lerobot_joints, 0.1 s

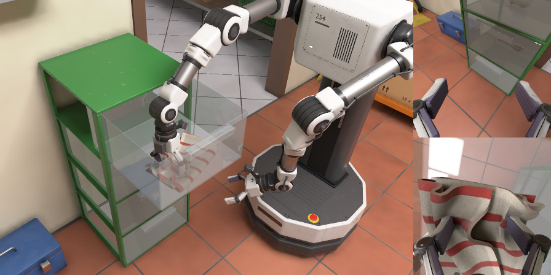R joints 97 -5 49 12 -46 -21, 710 -162 684, 4 15 -99, 31 -94 -13, 84. L joints 68 -20 73 -29 62 -9, 508 -73 499, 55 -70 -45, -79 -61 0, 96. Torso joints 559. Camera 1257 534 1580, -54 -53 -65, -72 69 4
{"right_j1.pos": 97.3, "right_j2.pos": -5.2, "right_j3.pos": 49.0, "right_j4.pos": 12.3, "right_j5.pos": -45.7, "right_j6.pos": -21.1, "right_grip.pos": 87, "left_j1.pos": 68.1, "left_j2.pos": -19.7, "left_j3.pos": 72.6, "left_j4.pos": -29.4, "left_j5.pos": 62.3, "left_j6.pos": -8.8, "left_grip.pos": 100, "t1.pos": 558.8}

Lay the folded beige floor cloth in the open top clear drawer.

{"right_j1.pos": 97.4, "right_j2.pos": -5.4, "right_j3.pos": 49.2, "right_j4.pos": 12.6, "right_j5.pos": -45.7, "right_j6.pos": -21.2, "right_grip.pos": 86, "left_j1.pos": 68.1, "left_j2.pos": -19.7, "left_j3.pos": 72.6, "left_j4.pos": -29.4, "left_j5.pos": 62.3, "left_j6.pos": -8.8, "left_grip.pos": 100, "t1.pos": 558.7}
